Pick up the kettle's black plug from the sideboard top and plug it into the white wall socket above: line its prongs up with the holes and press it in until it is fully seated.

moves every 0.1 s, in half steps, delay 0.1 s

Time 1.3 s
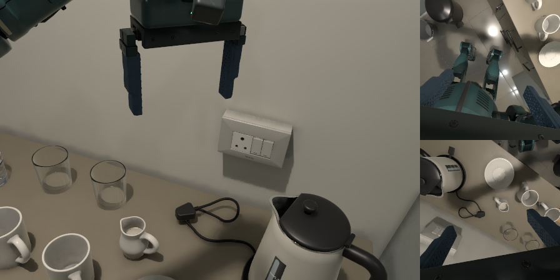C537 R493554343502600499410501457110e442535304 L409550280497600500589503545110e351526251

hold
R500504504500490500500e499492492
R501512510500474498500e500478482
R500522518502454498500e501466470
R496528524502436496500e503462468
R495532529501422494500e502474478
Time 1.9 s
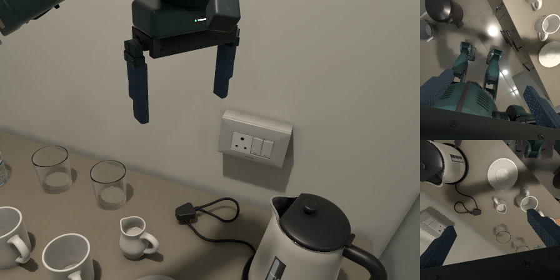C537 R493557345503600501422502437110e442531301 L409550280497600500589503545110e351526251

R495538533499414494500e501490492
R498542534499408494500e502500500
R498542534499408492500e500502502
R495542533499408492500e500500502
R493542533497408492500e502500502
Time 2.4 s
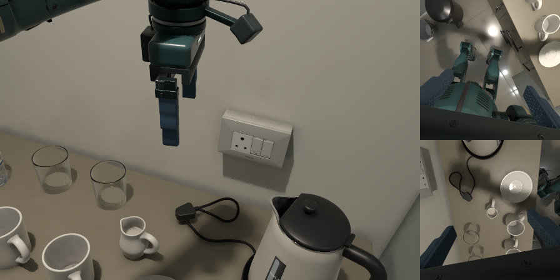C537 R494567352507600504491504401110e443528298 L409550280497600500589503545110e351526251

R495544533495408490500e504500504
R495544533495406490493
R495542531495408490500
R495542529493406491491
R495544529493406491500
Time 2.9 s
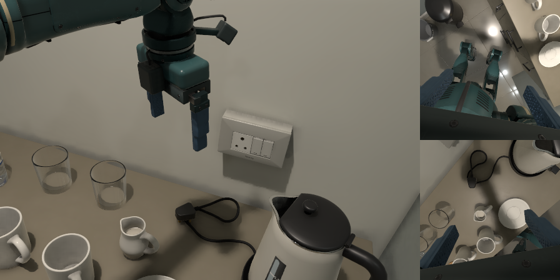C537 R495579361511599506568497427099e444528300 L409550280497600500589503545110e351526251

R495546527491408489494
R495546527491408489500e511500507
R495544527491408489494e515498507
R496544524489408489500e515500509
R498548524487408487494e515504510
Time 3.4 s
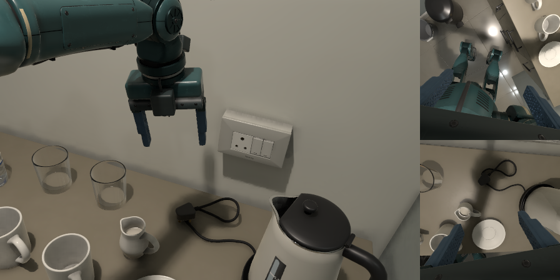C537 R495590371514599508599486502085e447528302 L409550280497600500589503545110e351526251

R498550524487408487500
R498550522487410487494
R500550522487410487500
R500550522484410486494
R502550522482410486500e508520519
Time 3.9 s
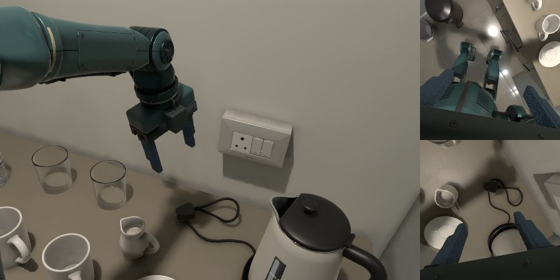C537 R494603379519598509563481575068e451530305 L409550280497600500589503545110e351526251

R504552522482410486495e496532522
R506566521482410484500e493542527
R510582523482412482500e491554531
R512590521482418486500e493560533
R512582519483432490500
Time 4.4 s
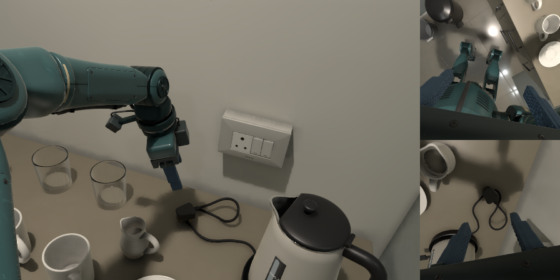C537 R493621385525596510487493599062e451540312 L409550280497600500589503545110e351526251

R510566515489454493500
R509548509496478496500
R506528503
R504510502
hold
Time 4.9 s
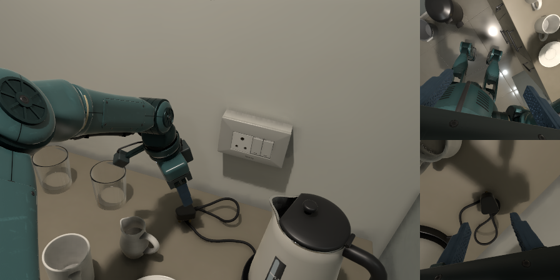C537 R495634388526596511459500591062e453549318 L409550280497600500589503545110e351526251

R500500500
R500500500500500500494
R502508500
R506520501
R510536503e505526512
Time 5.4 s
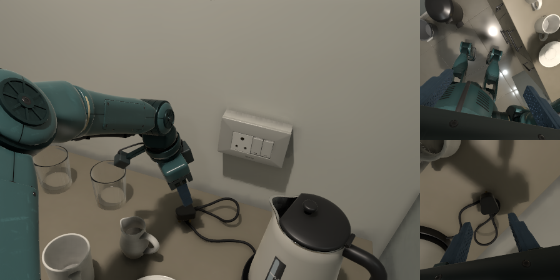C537 R495635388526596511459500591056e453549318 L409550280497600500589503545110e351526251

R515548505500498500500e503538514
R517552504e508540515
R517552506500498500500e514538515
R513542507e513532513
R509532505
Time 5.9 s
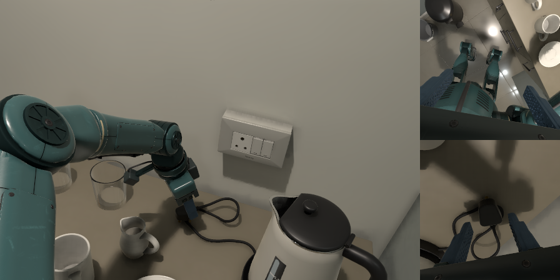C537 R499648389526596511459501591056e455558321 L409550280497600500589503545110e351526251

R502516504
R502510502
R500504502
R500502500
R500500500500500500460
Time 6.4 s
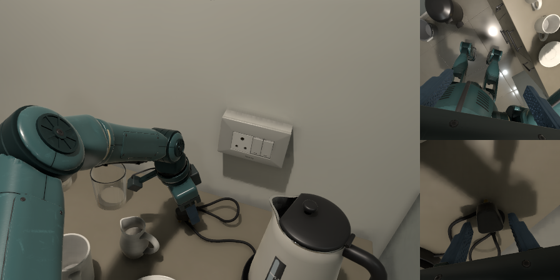C537 R500652390526596511458500591056e457562323 L409550280497600500589503545110e351526251

R500500500500500500460
R500500500500500500460
R500500500500500500460
R500500500500500500462
hold
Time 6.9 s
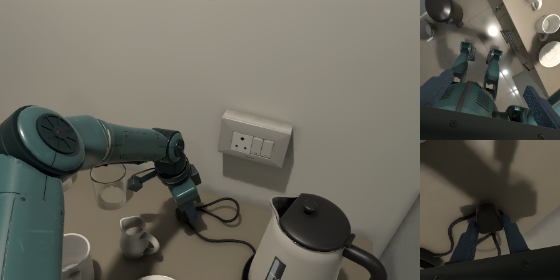C537 R500652390526596511458500591037e457562323 L409550280497600500589503545110e351526251

hold
R500490500
R498478498
R498458496
R499438494
R499416486
R496400476
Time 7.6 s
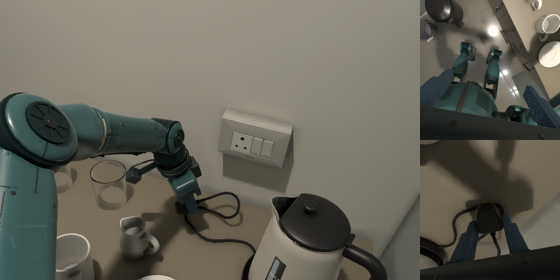C537 R499644389526596512458500591037e456556321 L409550280497600500589503545110e351526251

R493406473
R493428475
R496460482
R499482492
hold
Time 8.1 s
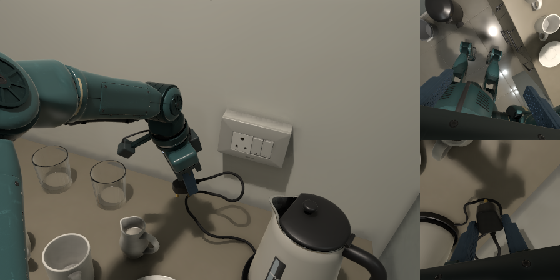C537 R498624384526596512458500591037e452542314 L409550280497600500589503545110e351526251

hold
R500500502
R504500502506508497500
R510500501510518495500
R516500502516526494500
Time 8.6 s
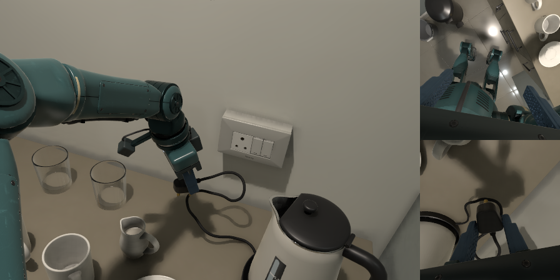C537 R499623384527595513462499592037e451542314 L409550280497600500589503545110e351526251

R520498502521532492500
R524496504527538491500
R524494504531540491500
R528494503533540493500
R528492501534540495500
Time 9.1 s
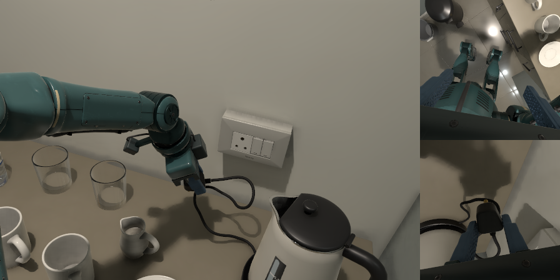C537 R505622384539589523491479597037e445545312 L409550280497600500589503545110e351526251

R526492501536540496500
R526492501538538496500
R524492502538536498500
R524492502540534500500
R522490500543532504500
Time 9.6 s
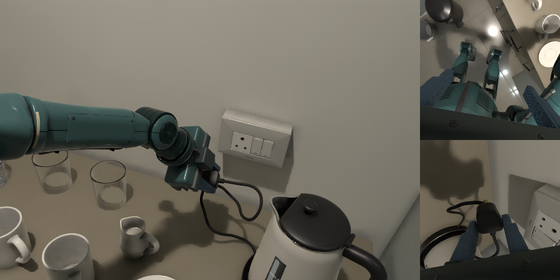C537 R513619384551578535523448582037e438550311 L409550280497600500589503545110e351526251

R522490500543530506500
R518488502543528508500
R518490502545526509500
R518490502548524513500
R520490498546522515500
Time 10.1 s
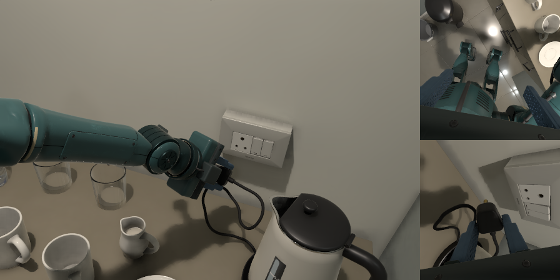C537 R519616383558565550544424547037e438548310 L409550280497600500589503545110e351526251

R514488499544520518500
R508488501546516519500e624432493
R504488504547514523500e592464495
R504488504547512527500e562482496
R504488502545510530500e540492498
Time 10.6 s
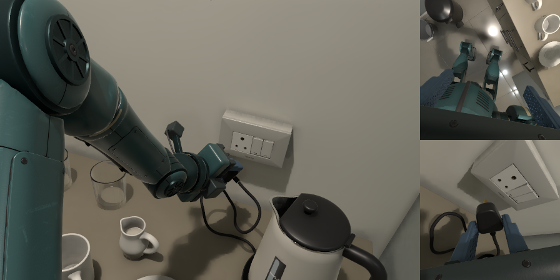C537 R522614382556551565564423506037e467528309 L409550280497600500589503545110e351526251

R502490500543508532500e532496499
R502490500542506534500e534494498
R502490500540504536500e540496498
R500490498538504538500e546494495
R498492498536502540500e550496495
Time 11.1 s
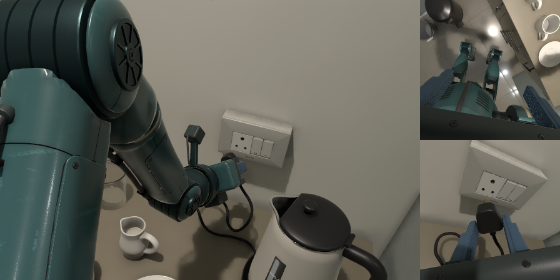C537 R523612381547539579583449477037e477526308 L409550280497600500589503545110e351526251

R496492498535500543500e557496492
R496494496531498543500e565498489
R496494496526498540500
R496494496522498534500
R496496496515498527500
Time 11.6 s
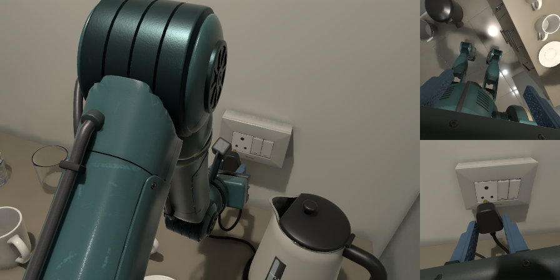C537 R523612380533531589594490468037e492526306 L409550280497600500589503545110e351526251

R498496498510498519500
hold
R500498500502500504500
hold
hold
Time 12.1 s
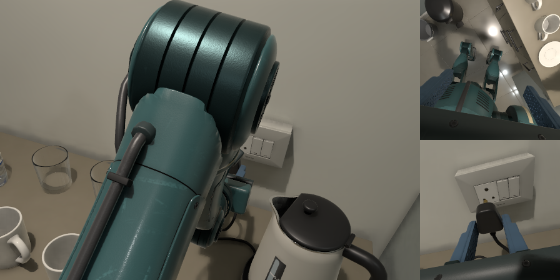C537 R522612379529529591595503469037e501526303 L409550280497600500589503545110e351526251

R503504510e491506509
R508506519e486512516
R511506531e482516520
R514506535e480516520
R511504533e480516520
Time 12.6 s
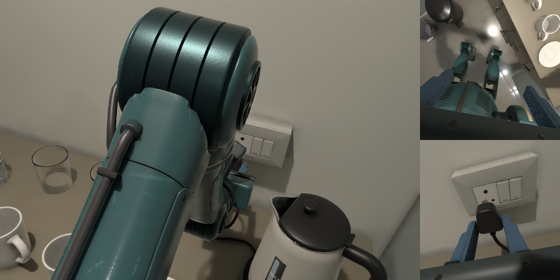C537 R524613384529528591595503469037e498528306 L409550280497600500589503545110e351526251

R509504527e482514516
R506500519e487510511
R503500514
R501498508
hold
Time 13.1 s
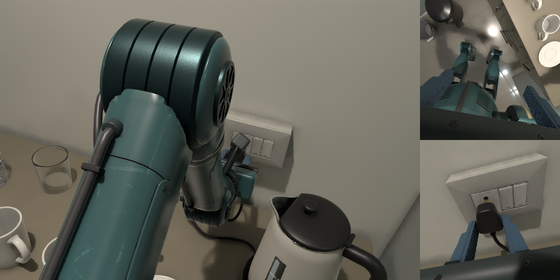C537 R526613390529529591595503469037e494531309 L409550280497600500589503545110e351526251

hold
R504500504e492504505
R507500507e487506507
R505498512e483506508
R503498512e483506508
R503498512e483508510
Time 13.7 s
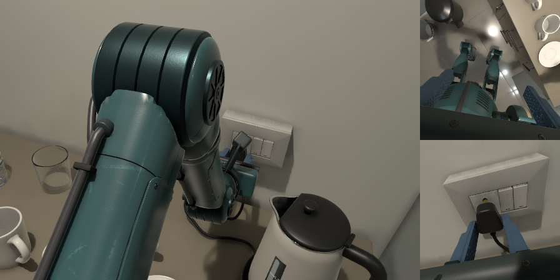C537 R527613391529529591595503469037e492532311 L409550280497600500589503545110e351526251

R503500514e483508510
R504498518e483510510
R506498521e485512512
R506500523502500500500e487512511
R506500523e487514511
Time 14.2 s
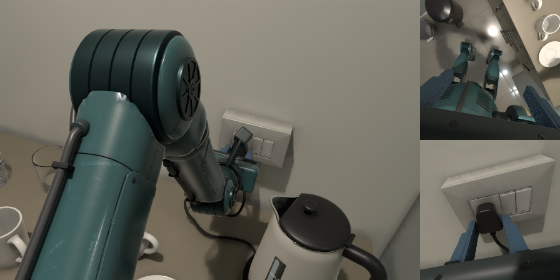C537 R528614394529529591595503469037e488534313 L409550280497600500589503545110e351526251

R509498527e487514509
R509498531e489514509
Re493512509
hold
R506496517
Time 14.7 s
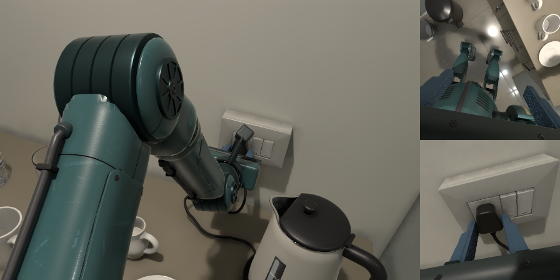C537 R528614396529530591595503469037e485536315 L409550279497600500589502545110e351526251

R503496512e484506506
R501496506e477508506
R500496500e478506504
hold
hold
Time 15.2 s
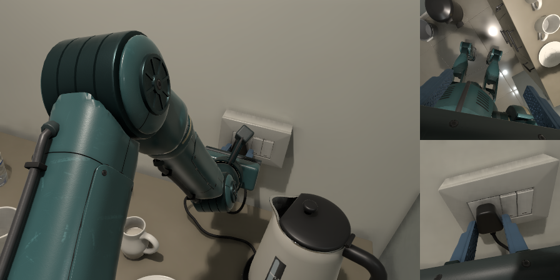C537 R528614396529529591595503469037e481536315 L409550280497600500589503545110e351526251

hold
R500496504498500502500e494500501
R503496510494500503500e492498499
R506496516492500503500e494500501
R508496521494500503500e496502500
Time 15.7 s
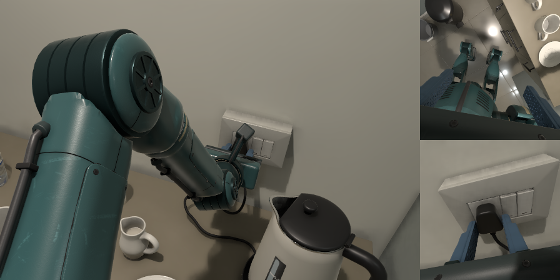C537 R528614395529532590595503469037e480536315 L409550280497600500589503545110e351526251

R509496525496500502500e494504503
R509496527498500500500e493510507
R509496529e491510507
R509496527502500500500e491514509
R506496519e490508505
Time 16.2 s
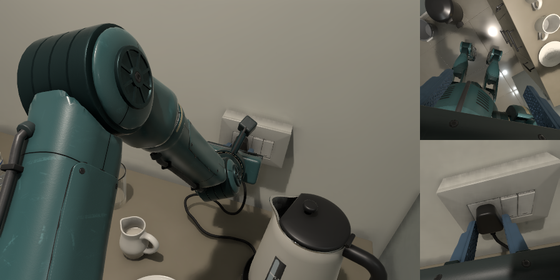C537 R529614396528539588595503469037e478535315 L409550279497600500589502545110e351526251

R503498512502502500500e494504503
R501498506
R500498502
hold
hold
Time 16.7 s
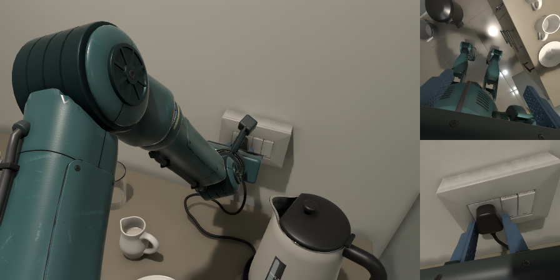C537 R528614396528539588595503469037e477535315 L409550280497600500589503545110e351526251

R498500502502500500519
hold
R500502500
hold
R500500496
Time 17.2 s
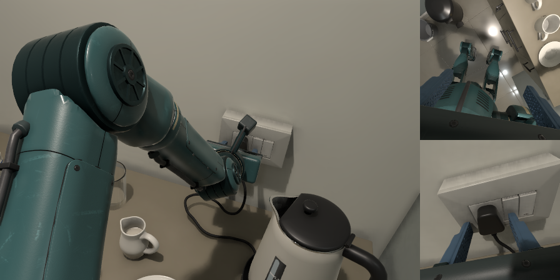C537 R528613396528538588595503469056e477535315 L409550280497600500589503545110e351526251

R497500488
R494498479
R488496463
R485492449
R479484434
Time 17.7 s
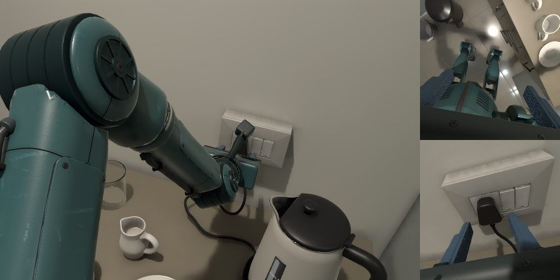C537 R526613390528538588595503469056e475533313 L409550280497600500589503545110e351526251

R479476430
R482474440
R490478457
R496486478
hold
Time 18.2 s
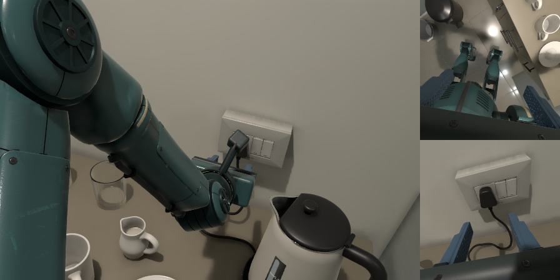C537 R522607376528538588595503468056e470524306 L409550280497600500589503545110e351526251

R498500500
hold
hold
hold
hold
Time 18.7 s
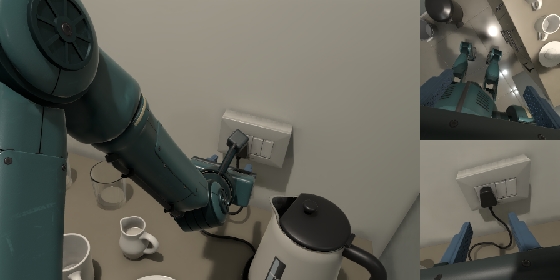C537 R522607376528538588595503469056e469524305 L409550280497600500589503545110e351526251

hold
hold
hold
hold
hold
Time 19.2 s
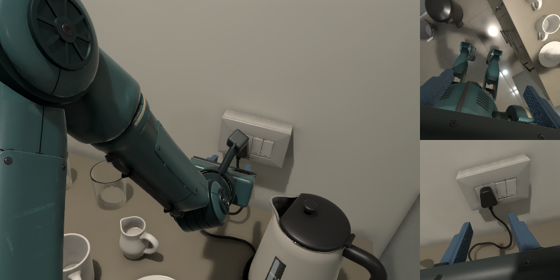C537 R522607376528538588595503469056e469524305 L409550280497600500589503545110e351526251

done
